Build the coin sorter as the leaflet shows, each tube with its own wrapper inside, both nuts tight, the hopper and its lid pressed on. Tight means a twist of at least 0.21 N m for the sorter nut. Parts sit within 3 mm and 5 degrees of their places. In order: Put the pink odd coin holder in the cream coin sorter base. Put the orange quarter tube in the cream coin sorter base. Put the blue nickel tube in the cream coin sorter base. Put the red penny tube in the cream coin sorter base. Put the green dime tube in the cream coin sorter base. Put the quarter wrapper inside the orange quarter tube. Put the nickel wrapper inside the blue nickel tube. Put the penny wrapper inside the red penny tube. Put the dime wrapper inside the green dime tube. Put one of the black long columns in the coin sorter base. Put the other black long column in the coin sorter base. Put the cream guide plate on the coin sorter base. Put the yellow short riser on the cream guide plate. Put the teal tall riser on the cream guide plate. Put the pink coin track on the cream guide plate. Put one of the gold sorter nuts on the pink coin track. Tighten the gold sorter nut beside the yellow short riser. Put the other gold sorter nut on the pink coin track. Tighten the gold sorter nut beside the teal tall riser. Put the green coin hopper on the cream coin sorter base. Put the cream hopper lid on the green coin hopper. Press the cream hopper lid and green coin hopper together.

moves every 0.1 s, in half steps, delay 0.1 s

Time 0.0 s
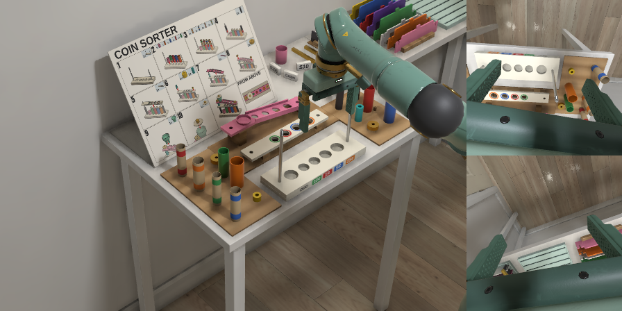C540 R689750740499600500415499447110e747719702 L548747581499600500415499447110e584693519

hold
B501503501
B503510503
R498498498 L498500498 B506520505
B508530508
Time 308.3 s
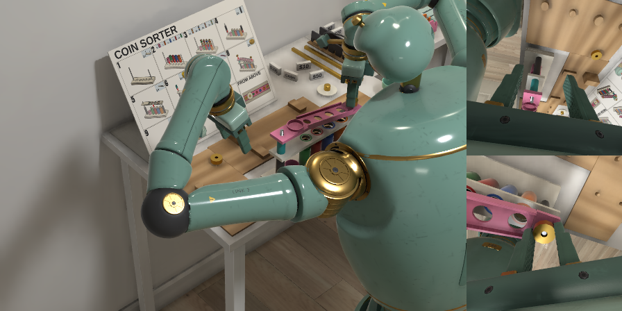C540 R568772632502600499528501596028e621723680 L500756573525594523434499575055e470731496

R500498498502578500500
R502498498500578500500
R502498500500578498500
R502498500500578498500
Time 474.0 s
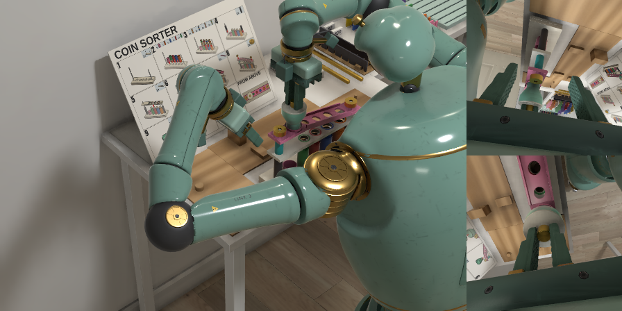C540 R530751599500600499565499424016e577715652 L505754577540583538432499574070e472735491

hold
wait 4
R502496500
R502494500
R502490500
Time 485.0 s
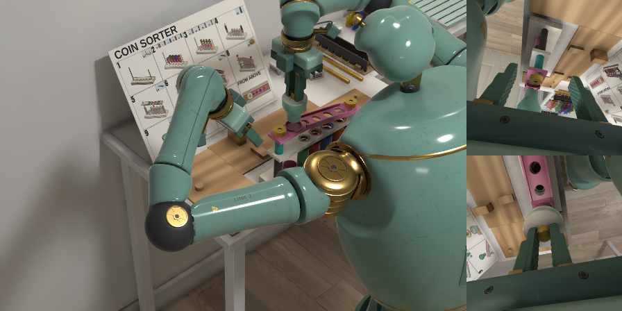C540 R530746599500600499565499424016e578710650 L505754577540583538432499574070e472735491

R502510498
R502508498
R502506498
R502506500
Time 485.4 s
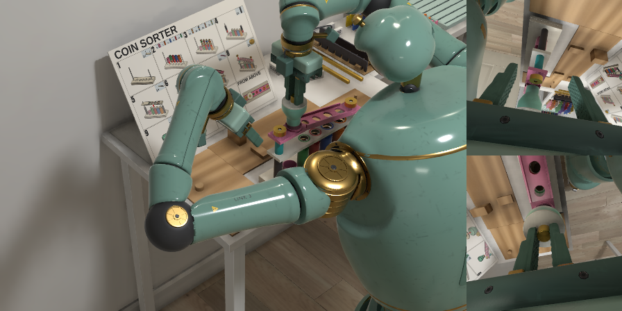C540 R530748599500600499565499424016e577712651 L505754577540583538432499574070e472735491

R502506500
R500504500
R500504500
R502504500
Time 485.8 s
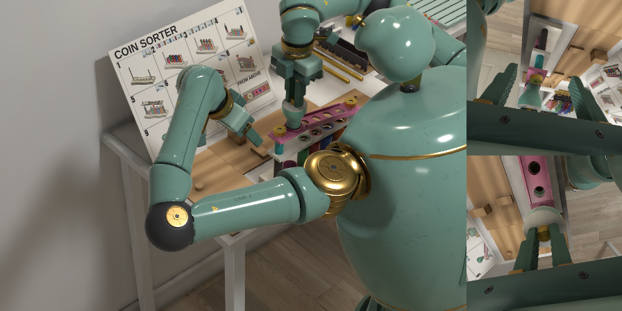C540 R530750599500600499565499424016e577713651 L505754577540583538432499574070e472735491

R502504500
hold
R502502498
hold
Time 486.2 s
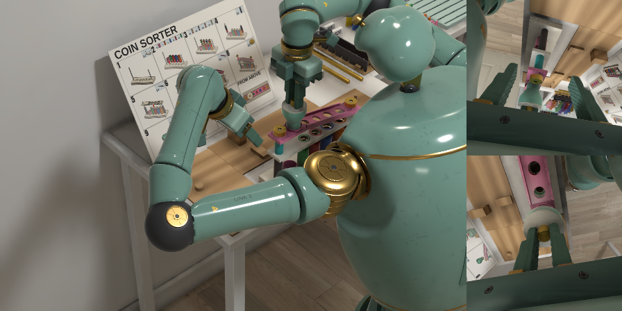C540 R530751599500600499565499424016e577714652 L505754577540583538432499574070e472735491

R500502500
hold
R502500500
R502502500
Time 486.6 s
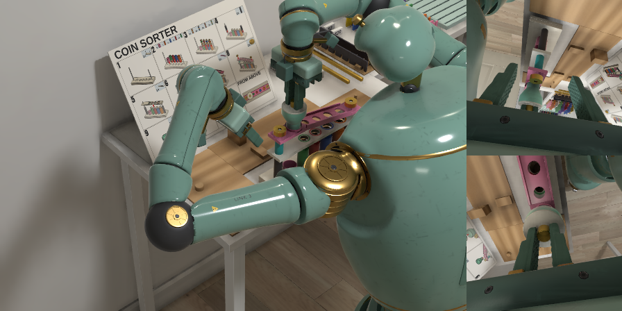C540 R530751599500600499565499424016e577714652 L505754577540583538432499574070e472735491

hold
hold
R500502500
R500504500
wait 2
R500504500
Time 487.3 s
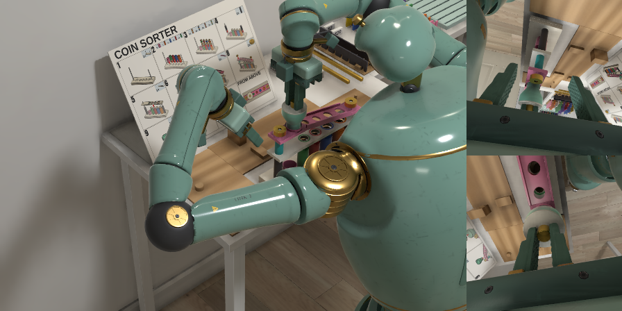C540 R530751599500600499565499424016e577715652 L505754577540583538432499574070e472735491

hold
R500506500
hold
R500500500
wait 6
R502506498
R502512498
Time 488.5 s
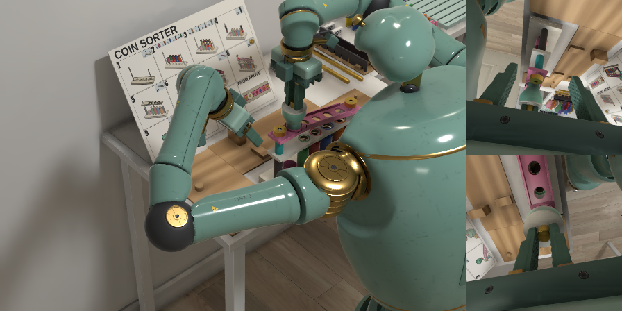C540 R530751599500600499565499424016e577714652 L505754577540583538432499574070e472735491

R502516498
R500520500
hold
hold
R502522500
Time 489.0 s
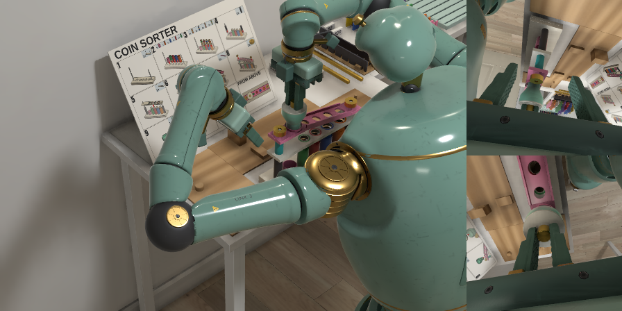C540 R530752599499600499565500424016e577715652 L505754577540583538432499574070e472735491

hold
hold
hold
hold
hold
hold
R500522498
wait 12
R500508500
R502514500
R502512500
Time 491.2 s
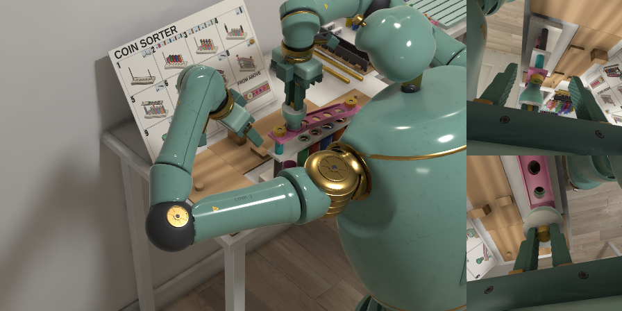C540 R530752599500600499565500424016e577715652 L505754577540583538432499574070e472735491

R502510500
R500508500
R502504500
hold
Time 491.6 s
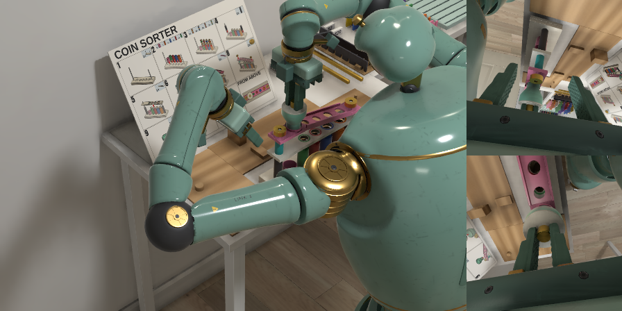C540 R530752599500600499565500424016e577715652 L505754577540583538432499574070e472735491

R502502500
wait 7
R502500500
hold
R500498500
hold
hold
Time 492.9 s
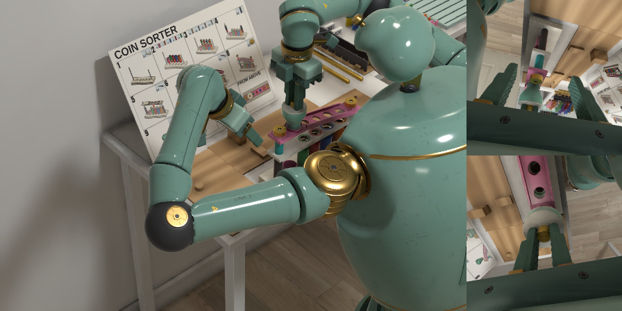C540 R530751599500600499565499424016e577714652 L505754577540583538432499574070e472735491

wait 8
R502498498
hold
hold
R500498500
hold
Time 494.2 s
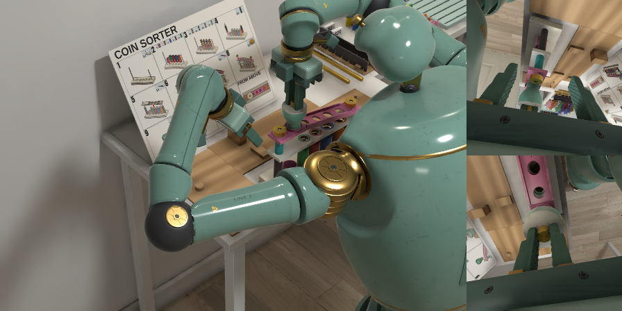C540 R530751599500600499565499424016e577714652 L505754577540583538432499574070e472735491

hold
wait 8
R502500500500500500540
R502500500500500500540
R502500500500500500540
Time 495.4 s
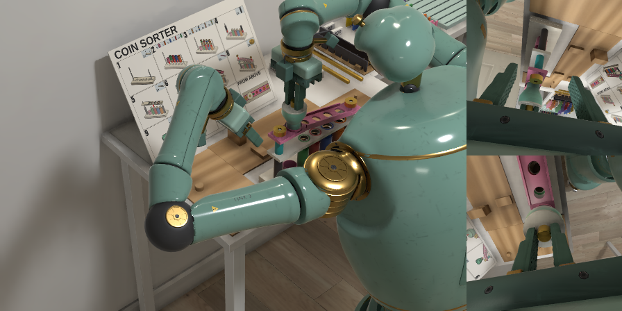C540 R530751599500600499565499424035e577714652 L505754577540583538432499574070e472735491

R500500500500500500522
hold
R502498498
hold
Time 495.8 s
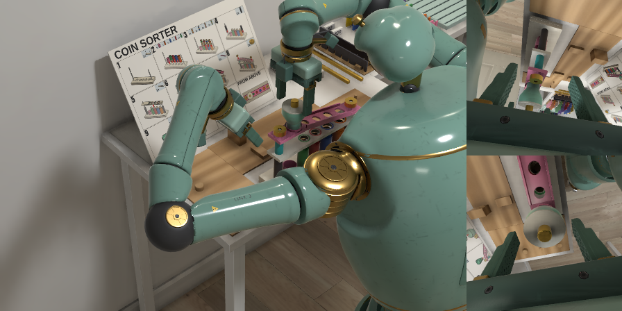C540 R530751599500600499565499424072e577714652 L505754577540583538432499574070e472735491

R502502500
R502506500
R502512500
R500514500
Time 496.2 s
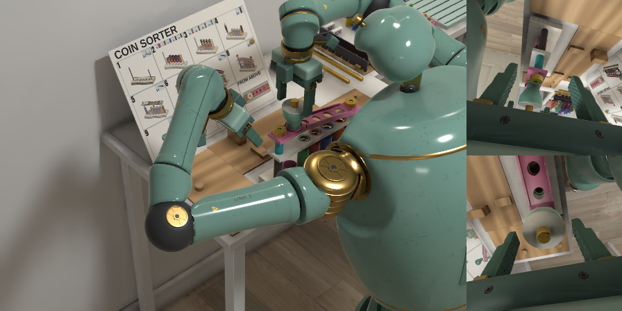C540 R531752599500600499565499424072e577715652 L505754577540583538432499574070e472735491

R500514500
R502514500
R502512500
R502510500
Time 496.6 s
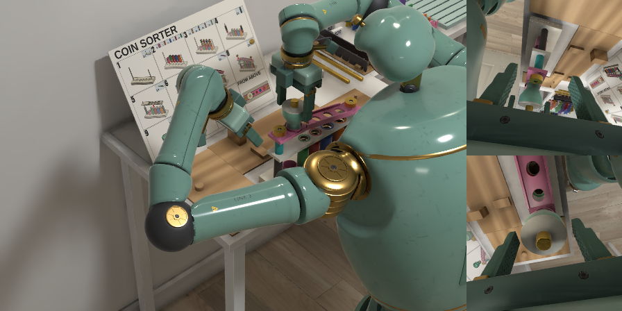C540 R531755599500600499565499424072e577717653 L505754577540583538432499574070e472735491

R502506500
R502502500
hold
hold
R500500500500500502494
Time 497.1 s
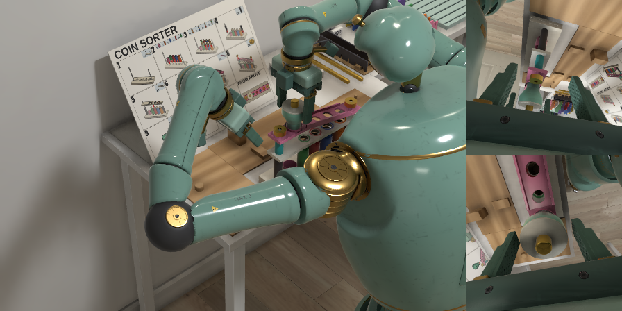C540 R531757599500600499565499424072e576718653 L505754577540583538432499574070e472735491

hold
hold
R502498500500500500494
hold
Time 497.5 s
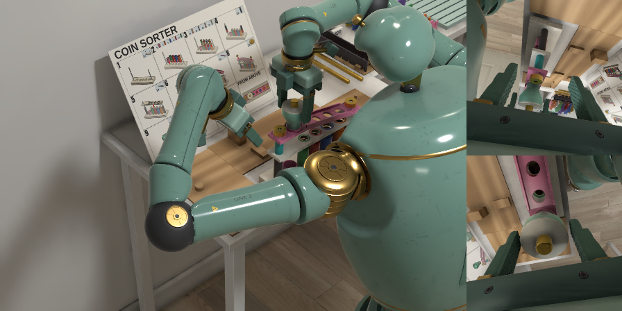C540 R531757600500600499565500424060e577718653 L505754577540583538432499574070e472735491

R502500500500500500494
hold
R500500498500500500494
hold
hold
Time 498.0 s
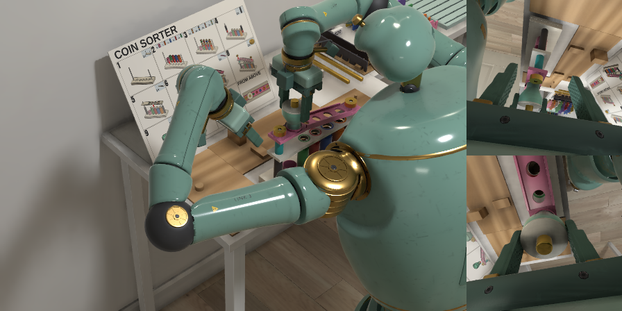C540 R531757600500600499565500424055e577718653 L505754577540583538432499574070e472735491

R502500500
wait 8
R500502500
hold
R502502500
R502502500
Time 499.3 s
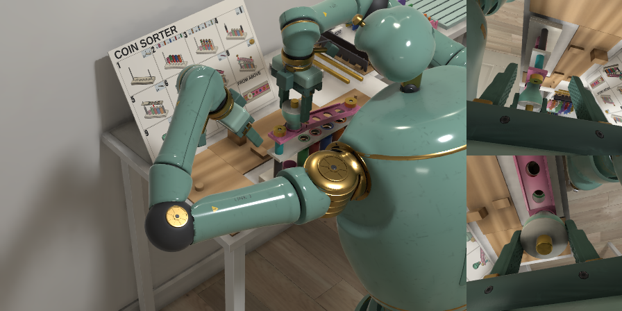C540 R531757600500600499565500424055e577718653 L505754577540583538432499574070e472735491

hold
R502504500
hold
hold
R502506500
hold
R500500500
hold
R502500500
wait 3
R502498500
hold
hold
R502496500
hold
R500496498
hold
hold
